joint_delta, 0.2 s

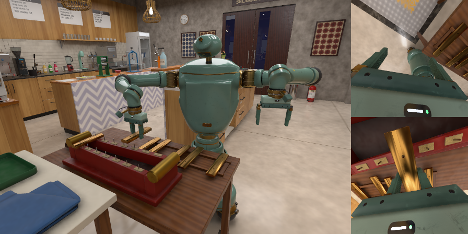R joints 107 59 -98 99 124 -103 93, 525 -329 165, 0 0 -100, -34 -94 0, 41. L joints 116 63 -94 113 138 -117 90, 468 299 242, -1 -1 -100, 0 -100 1, 110. Torso joints 228. Base. Camera 1352 42 555, -93 -20 -32, -20 98 -3

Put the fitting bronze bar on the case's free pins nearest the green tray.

R493539514443504484415490 L500501500501499500500500 B500500500
